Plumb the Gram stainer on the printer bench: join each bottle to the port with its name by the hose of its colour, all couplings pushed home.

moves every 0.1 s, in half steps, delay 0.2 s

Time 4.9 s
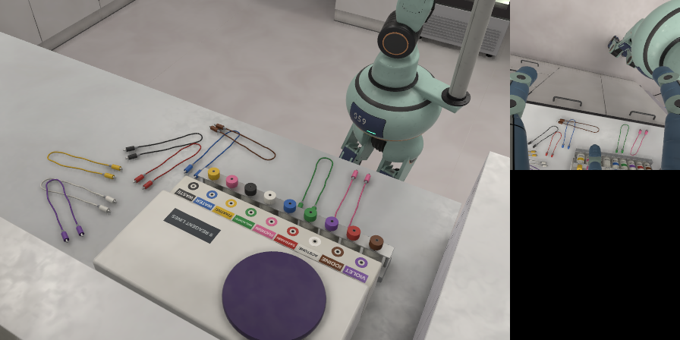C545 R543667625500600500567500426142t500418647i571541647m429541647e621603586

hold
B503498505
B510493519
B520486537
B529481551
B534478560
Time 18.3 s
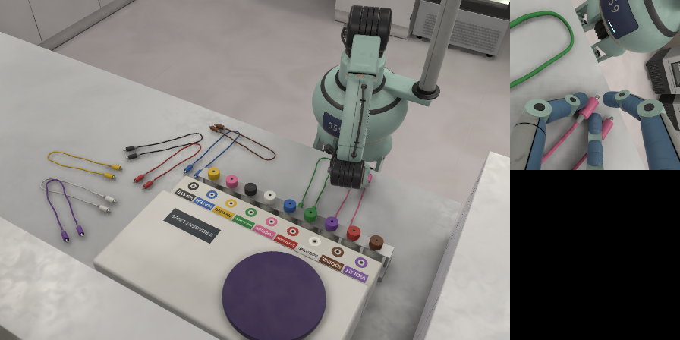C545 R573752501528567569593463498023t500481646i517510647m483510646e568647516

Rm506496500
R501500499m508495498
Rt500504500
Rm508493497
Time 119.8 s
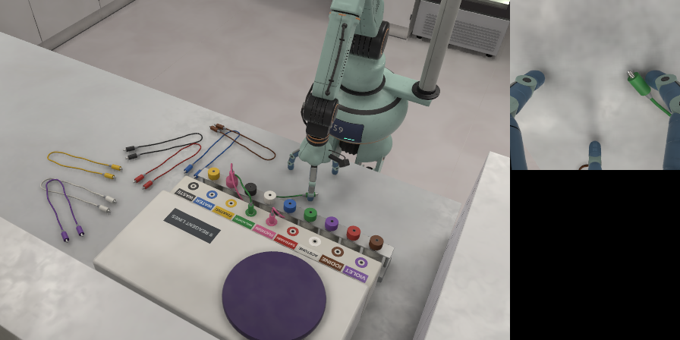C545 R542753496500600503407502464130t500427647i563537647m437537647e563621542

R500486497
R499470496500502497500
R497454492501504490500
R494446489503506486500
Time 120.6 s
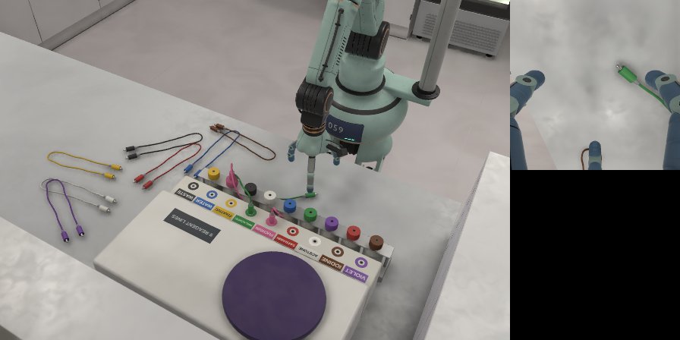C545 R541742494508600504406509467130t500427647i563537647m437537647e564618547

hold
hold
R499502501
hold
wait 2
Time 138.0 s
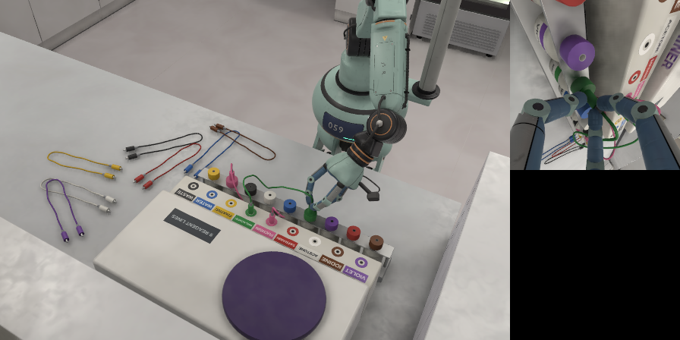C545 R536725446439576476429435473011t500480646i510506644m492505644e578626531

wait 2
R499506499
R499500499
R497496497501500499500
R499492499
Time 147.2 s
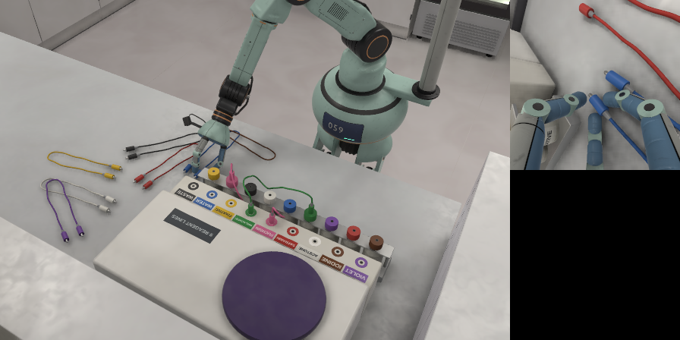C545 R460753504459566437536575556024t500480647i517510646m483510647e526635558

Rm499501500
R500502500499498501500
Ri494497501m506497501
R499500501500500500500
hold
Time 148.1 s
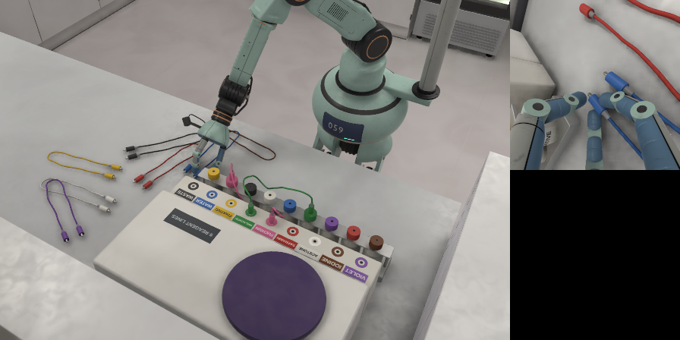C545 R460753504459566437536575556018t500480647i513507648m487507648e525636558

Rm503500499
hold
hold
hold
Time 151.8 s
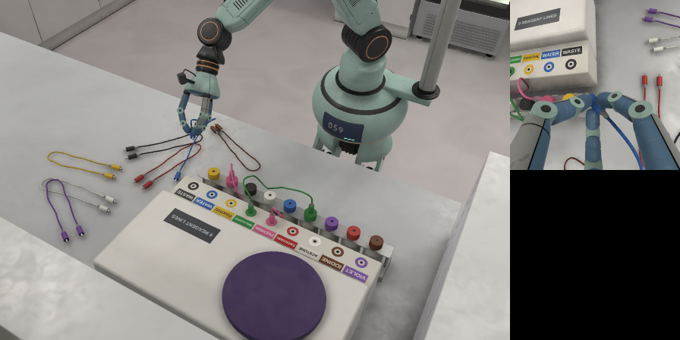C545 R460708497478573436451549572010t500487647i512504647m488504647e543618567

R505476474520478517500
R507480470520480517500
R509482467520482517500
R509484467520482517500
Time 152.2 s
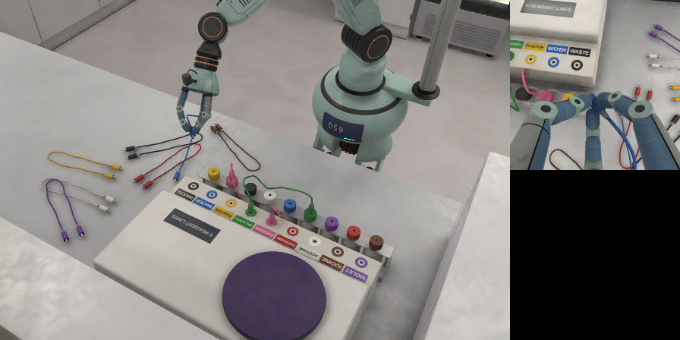C545 R461703492478579443434530568010t500487647i512504647m488504647e545618564

R509488467521482518500
R511492466521482518500
R514496463521482518500
R515498462522482521500
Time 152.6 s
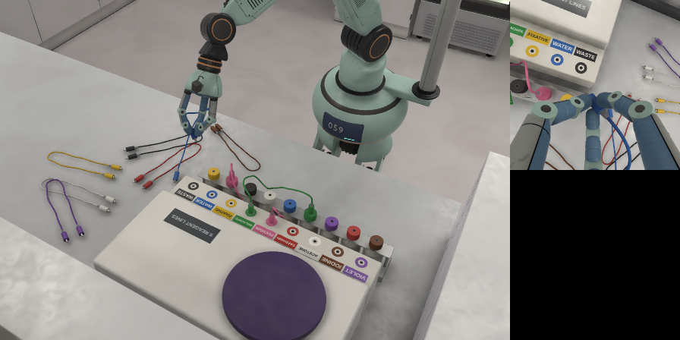C545 R462700485474585453422510561010t500487646i512504647m488504647e547618560

R515500462522482521500
R516500460519482521500
R516504463519482521500
R516506466519482521500
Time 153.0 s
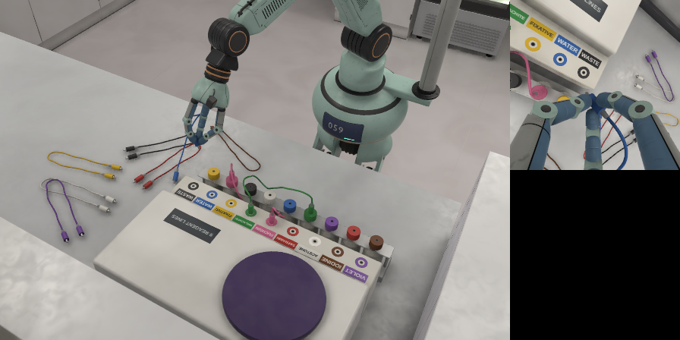C545 R465699477467587463414489550010t500487646i512504647m488504647e549620555

R516508466517482522500
R517508469517482522500
R515506470517482522500
R514506474516482524500
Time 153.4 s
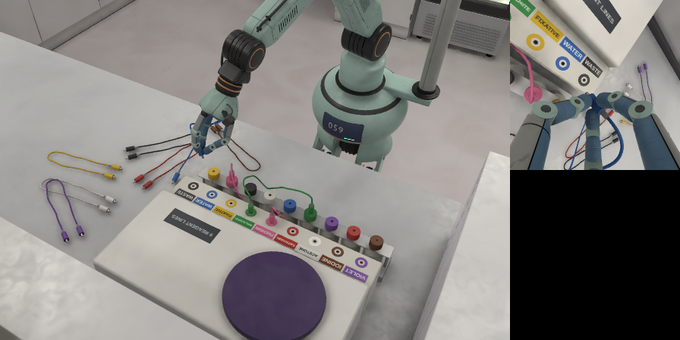C545 R469700470458586470412469535010t500487646i512504647m488504647e551621550

R514510477516480524500
R512510481516480521500
R510512484516480521500
R511514486514478522500
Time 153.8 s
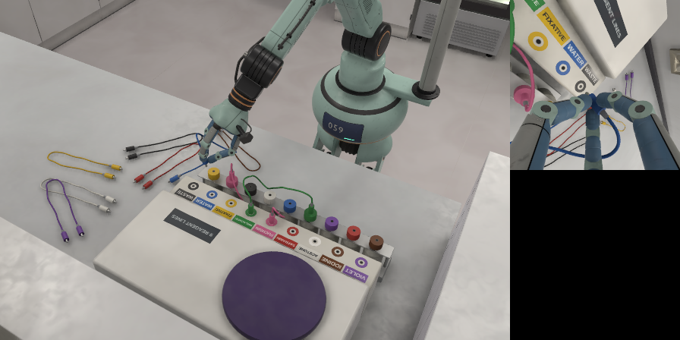C545 R471702464447581474415450517010t500487646i512504647m488504647e554622546

R511516486513478521500
R511522489516478518500
R510532490517478517500
R507546490517480514500
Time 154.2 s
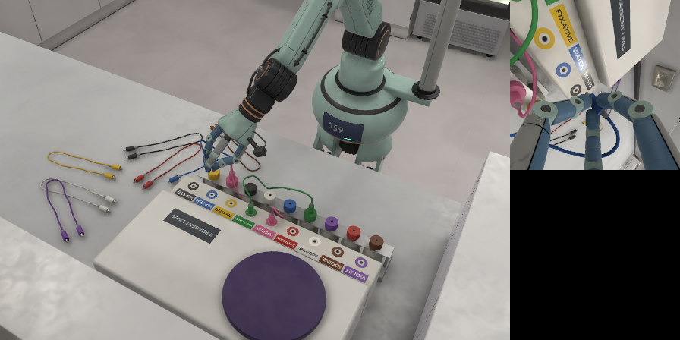C545 R474705460439574473423436497010t500487646i512504647m488504647e556623543

R507558493514484508500
R504550496510490504500
R503534500506496500500
R501518501
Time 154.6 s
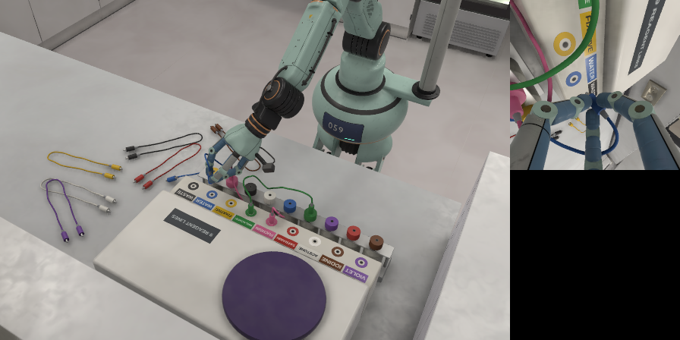C545 R475714458436572473432430477010t500487646i512504647m488504647e555626539

hold
R500502500
hold
hold
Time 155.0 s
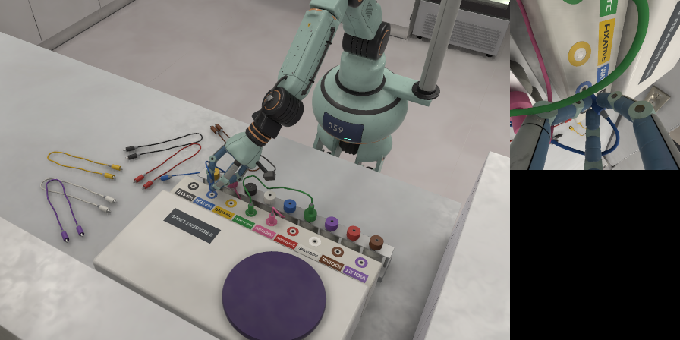C545 R476719458436572474433431474010t500487646i512504647m488504647e554628538

hold
hold
hold
hold
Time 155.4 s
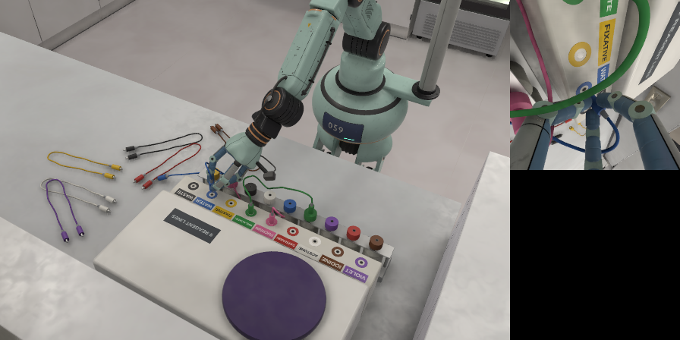C545 R476719458436572474432431474010t500487646i512504647m488504647e554628538

hold
hold
hold
hold
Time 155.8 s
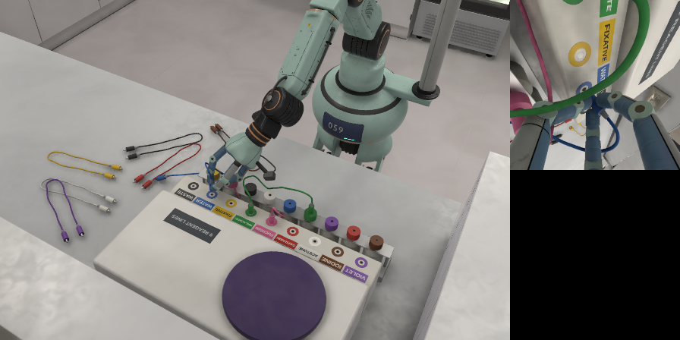C545 R476719458436572474432431474010t500487646i512504647m488504647e554628538

hold
hold
hold
hold
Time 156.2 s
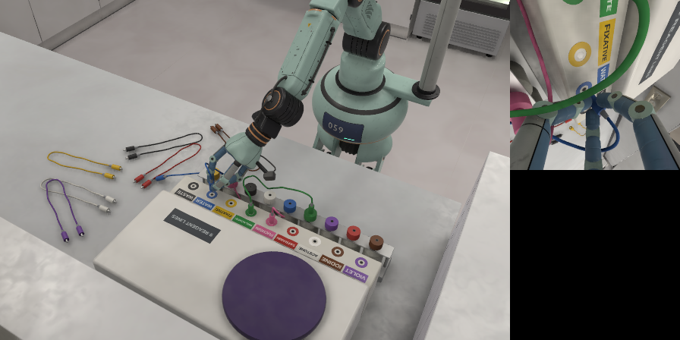C545 R476719458436572474432431474010t500487646i512504647m488504647e554628538

hold
hold
hold
hold
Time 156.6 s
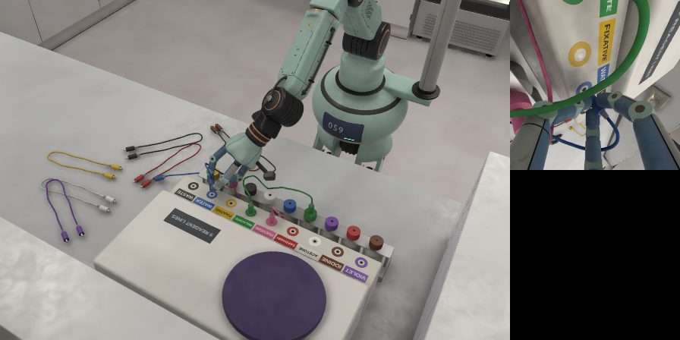C545 R476719458436572474432431474010t500487646i512504647m488504647e554628538

hold
hold
hold
hold
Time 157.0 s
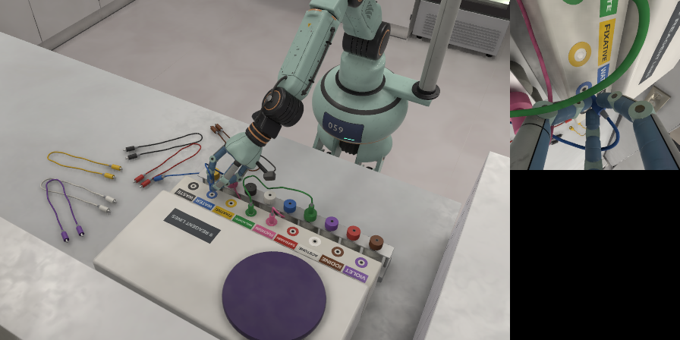C545 R476719458436572474432431474010t500487646i512504647m488504647e554628538

hold
hold
hold
hold
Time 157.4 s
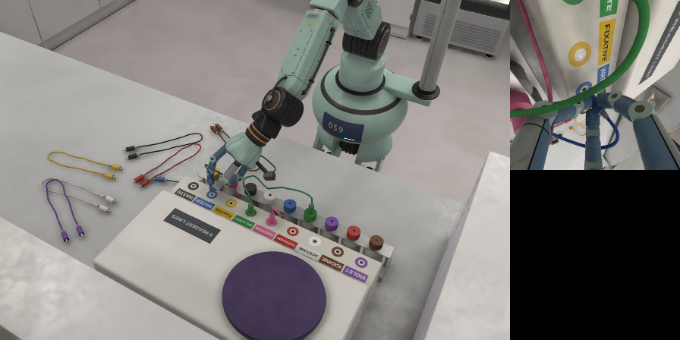C545 R476719458436572474432431474010t500487646i512504647m488504647e554628538

R500500500501500501500
R500502497503500503500
R501506496503500503500
R501506499503500503500
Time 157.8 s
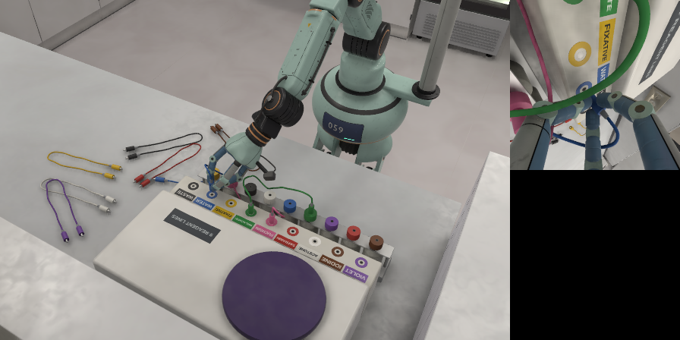C545 R476719458436572474433431474010t500487646i512504647m488504647e554628538

R501504499
R500504500
R499504499
R499504499
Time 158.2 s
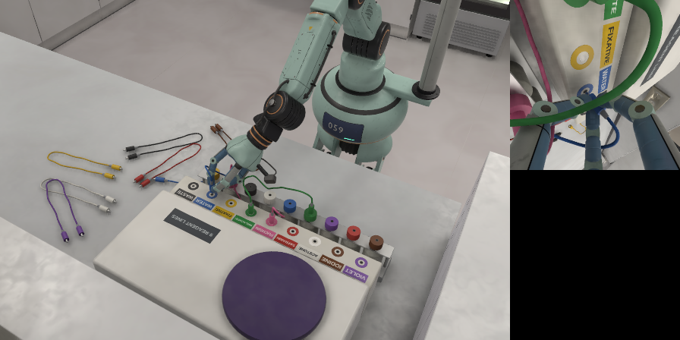C545 R476720458435571475434430473010t500487646i512504647m488504647e554629536

R501504499
R501504499
R500506500
hold
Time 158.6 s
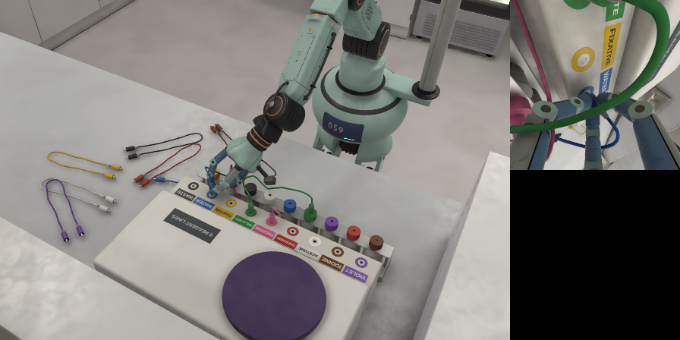C545 R476721458435571475434430473010t500487646i512504647m488504647e554629536

R499506499
R500506500
R500508500
hold
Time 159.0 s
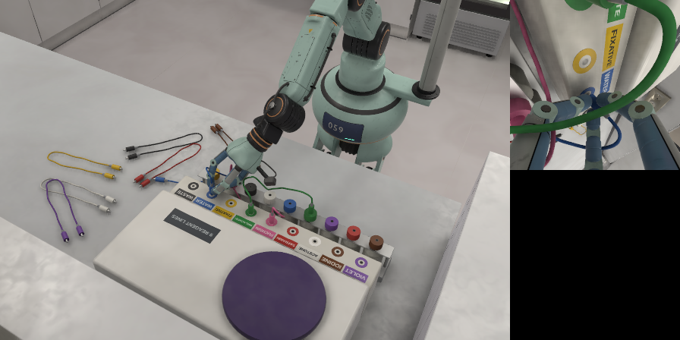C545 R476722458434571475434430473010t500487646i512504647m488504647e554630536

R500500500
hold
hold
hold
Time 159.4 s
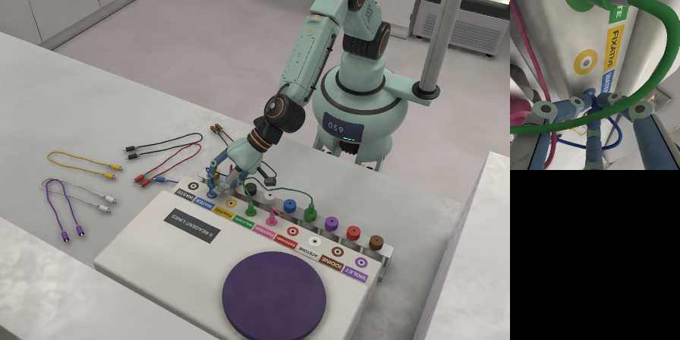C545 R476722458434571475434430473010t500487646i512504647m488505647e554630536

hold
hold
R499502499i497500498m503500498
Ri506503499m494503499
hold
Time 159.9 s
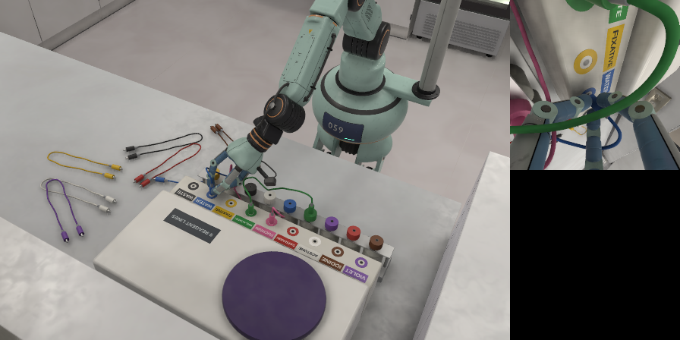C545 R476722458434571475434430473010t500487646i512504647m488505647e554630536

Ri506503499m494503499
Ri504503501m496503501
Ri500502501m500502501
hold
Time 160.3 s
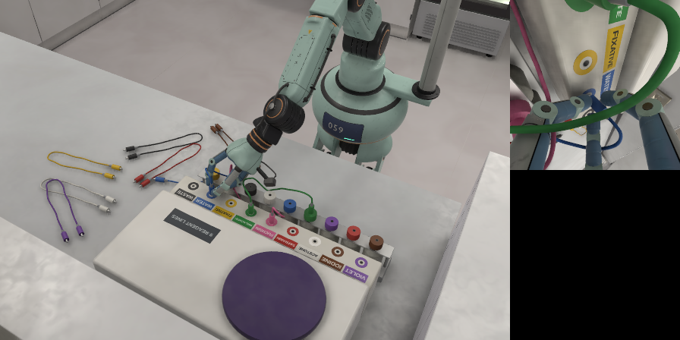C545 R476722457435571475434430473018t500487646i518507646m482508645e554630536

Ri498501500
hold
Rm501500500
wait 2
R500494500500500497500t500493500i500501500m500501500
R499488501501500493500
R497484500501500490500
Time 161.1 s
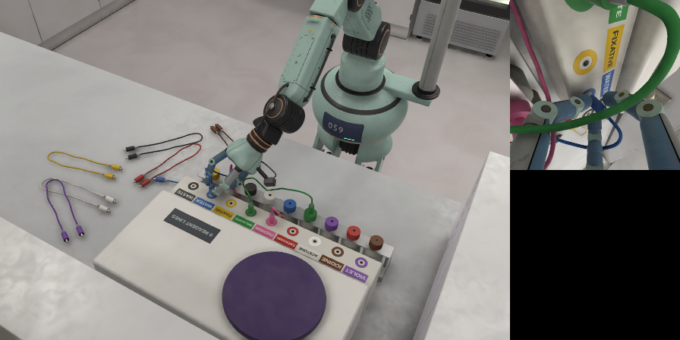C545 R476722457435571475434430473019t500487647i517509647m483509646e554630536

R496486499503500489500
R497492500501500493500
hold
R500498500
